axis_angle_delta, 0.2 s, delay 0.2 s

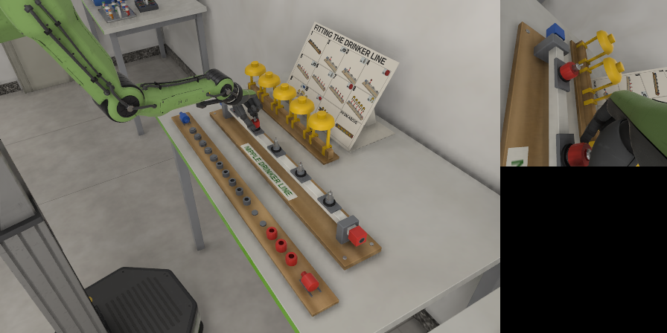R 587 -91 101, 26 -33 -91, 78 63 0, 19, tips 15 23 124, 15 71 125, 7 43 74, -10 40 66. Base. Camera -48 -939 786, 45 63 -63, 78 -62 -7

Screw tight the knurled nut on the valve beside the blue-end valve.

position: -0.1 0.0 0.1; rotation: -0.57 -0.50 0.65 3.7; gripper: 1.8; thumb: 0.0 0.2 0.0; index: 0.0 -0.2 0.0; middle: 0.0 0.0 0.0; ring: 0.0 0.1 -0.1
base: 0.0 0.0 0.0
